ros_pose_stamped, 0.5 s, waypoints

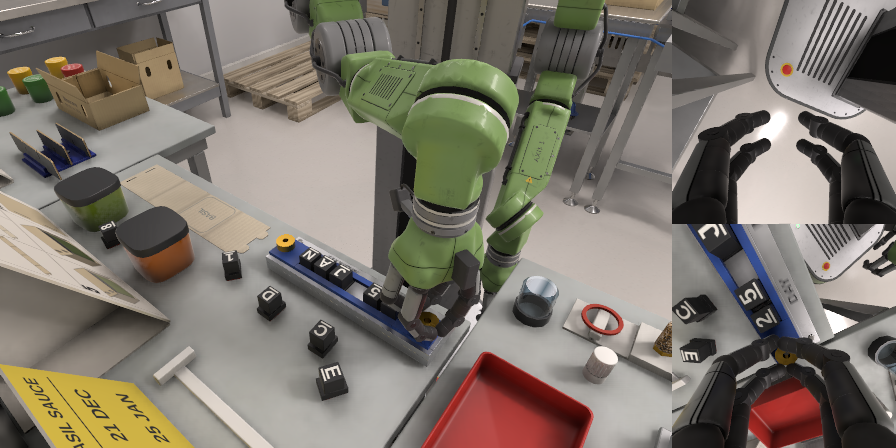R 468 121 904, 1 0 -100, -75 66 -1, 0, tips 19 -11 147, 18 1 141, -18 10 147, -18 -5 145. L 126 194 577, 0 0 -100, -93 -36 0, 30, tips 18 23 147, 18 -23 146, -18 -23 146, -18 23 146. Base. Camera 802 169 1317, -70 -34 -64, -41 91 -3
right_pose: {position: {x: 0.4681, y: 0.1210, z: 0.9040}, orientation: {x: -0.411, y: 0.912, z: -0.003, w: 0.003}}
right_gripper: {position: 0.0000}
right_thumb: {thumb_x: 0.0189, thumb_y: -0.0110, thumb_z: 0.1469}
right_index: {index_x: 0.0184, index_y: 0.0009, index_z: 0.1413}
right_middle: {middle_x: -0.0184, middle_y: 0.0098, middle_z: 0.1473}
right_ring: {ring_x: -0.0184, ring_y: -0.0054, ring_z: 0.1447}
left_pose: {position: {x: 0.1264, y: 0.1944, z: 0.5774}, orientation: {x: 0.826, y: -0.564, z: 0.001, w: 0.000}}
left_gripper: {position: 0.0304}
left_thumb: {thumb_x: 0.0185, thumb_y: 0.0231, thumb_z: 0.1465}
left_index: {index_x: 0.0184, index_y: -0.0232, index_z: 0.1464}
left_middle: {middle_x: -0.0184, middle_y: -0.0232, middle_z: 0.1464}
left_ring: {ring_x: -0.0184, ring_y: 0.0233, ring_z: 0.1465}
base: {forward: 0.0000, left: 0.0000, turn_left: 0.000}

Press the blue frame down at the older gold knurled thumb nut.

right_pose: {position: {x: 0.4641, y: 0.1222, z: 0.8947}, orientation: {x: -0.517, y: 0.856, z: 0.001, w: 0.000}}
right_gripper: {position: 0.0311}
right_thumb: {thumb_x: 0.0189, thumb_y: -0.0207, thumb_z: 0.1469}
right_index: {index_x: 0.0184, index_y: 0.0251, index_z: 0.1478}
right_middle: {middle_x: -0.0184, middle_y: 0.0206, middle_z: 0.1464}
right_ring: {ring_x: -0.0184, ring_y: -0.0187, ring_z: 0.1465}
left_pose: {position: {x: 0.1269, y: 0.1941, z: 0.5772}, orientation: {x: 0.826, y: -0.564, z: 0.000, w: 0.000}}
left_gripper: {position: 0.0301}
left_thumb: {thumb_x: 0.0184, thumb_y: 0.0234, thumb_z: 0.1469}
left_index: {index_x: 0.0184, index_y: -0.0231, index_z: 0.1471}
left_middle: {middle_x: -0.0184, middle_y: -0.0231, middle_z: 0.1471}
left_ring: {ring_x: -0.0184, ring_y: 0.0231, ring_z: 0.1471}
base: {forward: 0.0007, left: 0.0001, turn_left: 0.001}
